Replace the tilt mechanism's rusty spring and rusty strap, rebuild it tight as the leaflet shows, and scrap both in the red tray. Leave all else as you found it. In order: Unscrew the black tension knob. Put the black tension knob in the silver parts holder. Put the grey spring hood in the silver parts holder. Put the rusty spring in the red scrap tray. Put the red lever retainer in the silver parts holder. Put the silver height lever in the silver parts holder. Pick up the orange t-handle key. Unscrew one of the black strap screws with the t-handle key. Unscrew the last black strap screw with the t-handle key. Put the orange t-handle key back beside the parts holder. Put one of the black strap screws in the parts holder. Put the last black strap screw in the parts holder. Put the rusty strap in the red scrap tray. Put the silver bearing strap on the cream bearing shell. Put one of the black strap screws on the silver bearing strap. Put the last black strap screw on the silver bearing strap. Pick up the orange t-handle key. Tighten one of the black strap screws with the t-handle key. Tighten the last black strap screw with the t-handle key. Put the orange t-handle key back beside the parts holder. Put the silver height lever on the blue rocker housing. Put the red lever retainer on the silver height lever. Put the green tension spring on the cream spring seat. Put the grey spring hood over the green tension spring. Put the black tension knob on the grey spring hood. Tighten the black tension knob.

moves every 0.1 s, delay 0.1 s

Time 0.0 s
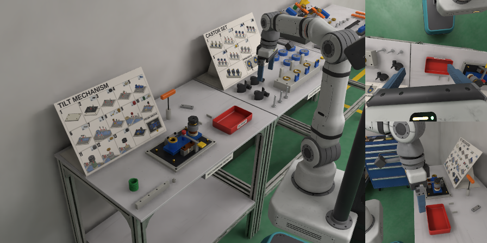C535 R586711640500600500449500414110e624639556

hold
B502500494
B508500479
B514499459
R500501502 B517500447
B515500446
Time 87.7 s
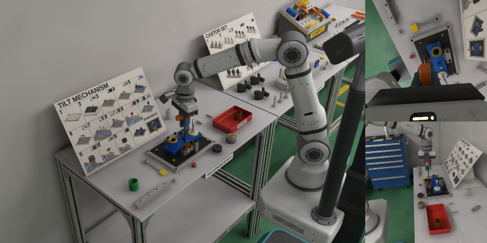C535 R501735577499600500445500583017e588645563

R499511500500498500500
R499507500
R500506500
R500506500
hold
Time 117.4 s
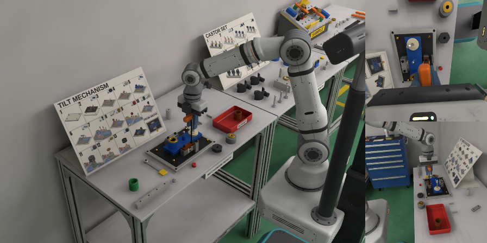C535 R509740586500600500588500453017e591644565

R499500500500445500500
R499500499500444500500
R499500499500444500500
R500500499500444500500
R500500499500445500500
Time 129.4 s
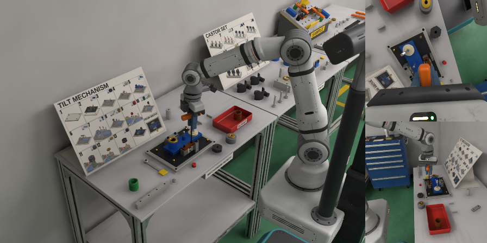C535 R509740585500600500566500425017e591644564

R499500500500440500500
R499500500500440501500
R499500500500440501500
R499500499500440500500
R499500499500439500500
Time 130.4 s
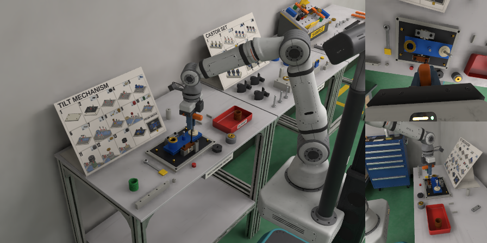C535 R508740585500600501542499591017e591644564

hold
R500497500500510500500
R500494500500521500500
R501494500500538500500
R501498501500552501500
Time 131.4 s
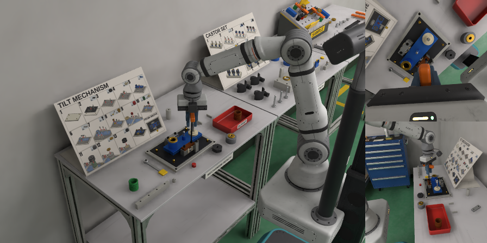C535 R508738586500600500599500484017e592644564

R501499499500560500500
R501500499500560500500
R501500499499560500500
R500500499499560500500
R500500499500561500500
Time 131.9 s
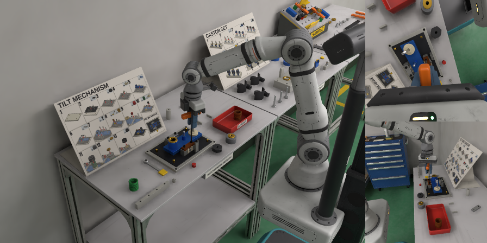C535 R509738585500600500529500404017e592644564

R500500499500561500500
R500499499500560500500
R500499499499560500500
R499500499499560500500
R499500499500560500500
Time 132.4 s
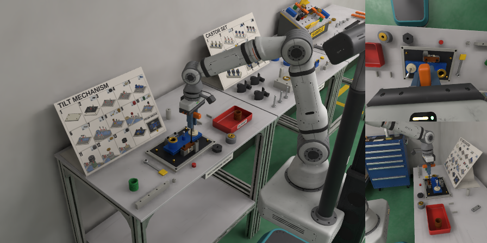C535 R509738585500600500427500432017e592644564

R499500500500560500500
R499500500500560501500
R499499500500561501500
R500499500500561500500
R499500500500559500500
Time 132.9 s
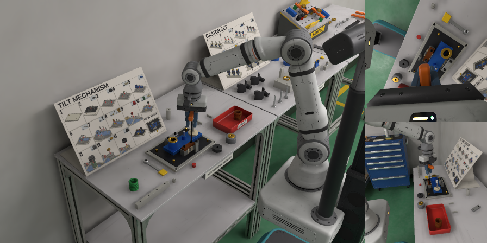C535 R508738585500600500407500536017e592644564

R499500501500550500500
R500500500500539500500
R500503500500522500500
R500505500500508500500
R500504500
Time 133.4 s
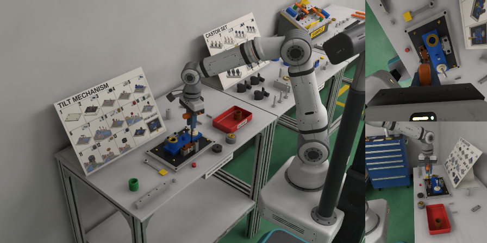C535 R508739585500600500452500588017e591644564

hold
hold
R501500500500475500500
R501500499500450500500
R501501499500441500500
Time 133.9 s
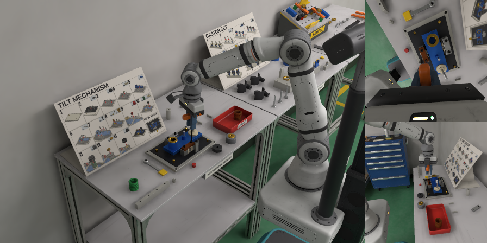C535 R508740585500600500432499573017e591644564

R501501499500441499500
R501501500500440499500
R501500500500439500500
R501500500500440500500
R501500501500440500500
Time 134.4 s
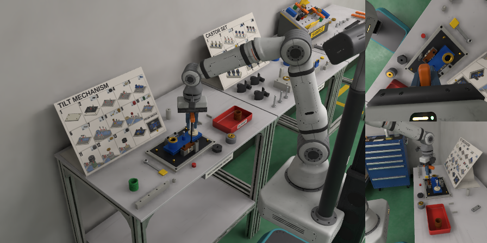C535 R509740585499600500404499472017e592644564

R501500501500440499500
R501500501500440500500
R500500501500440500500
R500500501501440500500
R500500501501439500500
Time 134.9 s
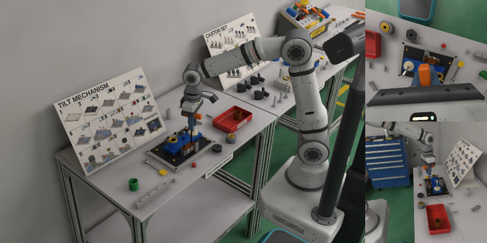C535 R509739585500600500483500401017e592644564

R500500501500439500500
R499500501500440500500
R499500501500440500500
R499500500500440500500
R499500500500440500500
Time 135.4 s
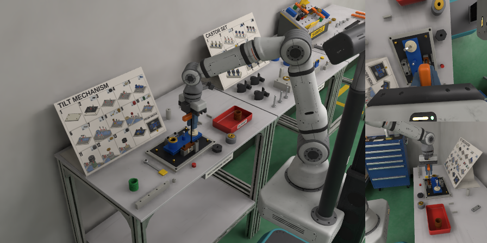C535 R509739586500600500581500442017e591644565

R499500500500440500500
R499500499500440500500
R499500499500440500500
R499500499500439500500
R499500499500439500500
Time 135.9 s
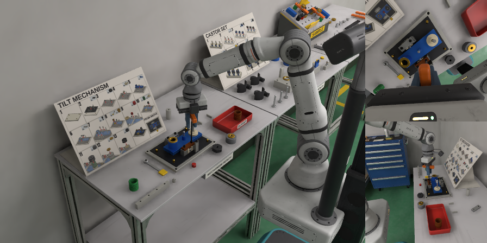C535 R508739586500600501588499547017e591644564

R500501499499444500500
R500501499499465500500
R500501500500487500500
R500501500500498500500
hold
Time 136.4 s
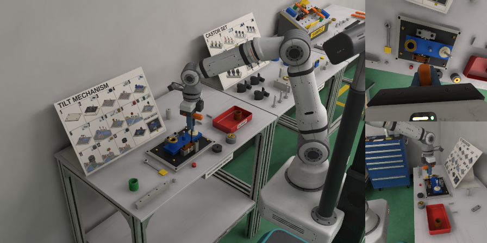C535 R508739585500600501541499591017e591644564

R500500500500502500500
R500497500500510500500
R500494500500521500500
R501495500499538501500
R501498501500552501500
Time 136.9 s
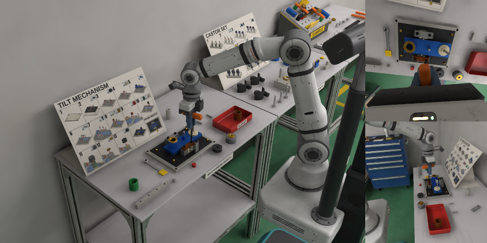C535 R508738585500600500560500580017e592644564

R501499501500559500500
R501499500500560500500
R501500500500560500500
R501500500500560500500
R501500500499560500500
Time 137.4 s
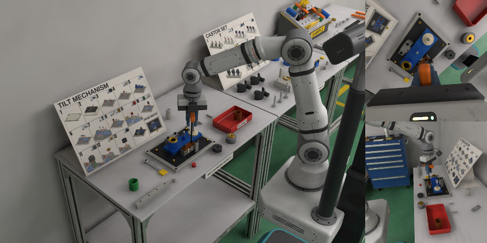C535 R508738586500600501599501484017e592644564

R501500500499560500500
R501500499500560500500
R501500499500560500500
R501499499500560500500
R501499499499561500500
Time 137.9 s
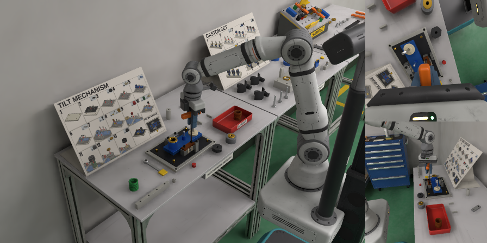C535 R509738585500600500530500404017e593644564

R500500499499561500500
R500500499500560500500
R499500499500560500500
R499500498500560500500
R499500499500560500500
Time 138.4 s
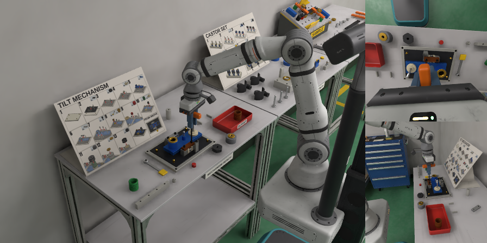C535 R509738585500600500427500432017e592644564

R499499500500560501500
R499499500500561501500
R499500500500561500500
R499500500499560500500
R499500500500558501500
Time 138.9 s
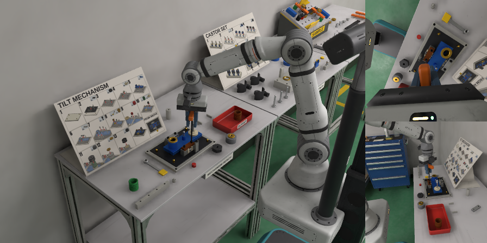C535 R508738585500600500407500536017e592644564

R500499500500550501500
R500500500500539500500
R500503501500523500500
R500506501
R500504500500501500500
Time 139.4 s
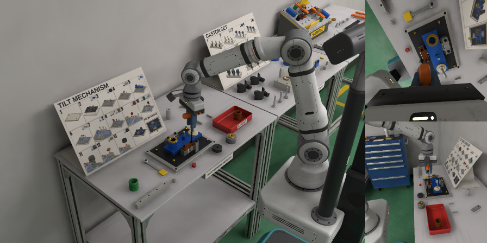C535 R508739585499600500452499588017e591644564

hold
hold
R500501499500475500500
R501501499500451500500
R501500499500441500500
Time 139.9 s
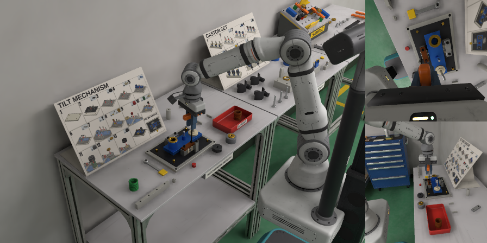C535 R508739585499600500425499566017e591644564

R501500500500439500500
R501500500500439499500
R501500500500440499500
R501500500500440500500
R501501500500440500500
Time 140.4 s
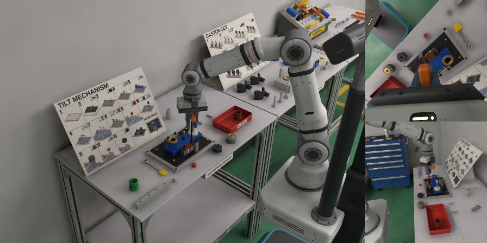C535 R509739585500600500408500461017e592644564

R501500501500440500500
R501500501500440500500
R500500501500440500500
R500500501501439500500
R500500501501439500500
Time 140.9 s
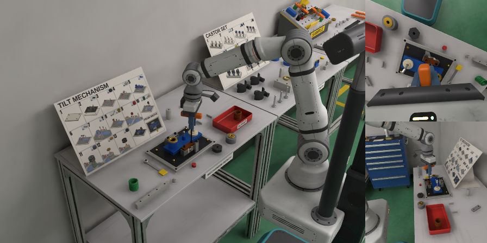C535 R509739585500600500495500400017e592644564

R500500501500440500500
R499500501500440500500
R499500501501440500500
R499500500501440500500
R499500500500440500500
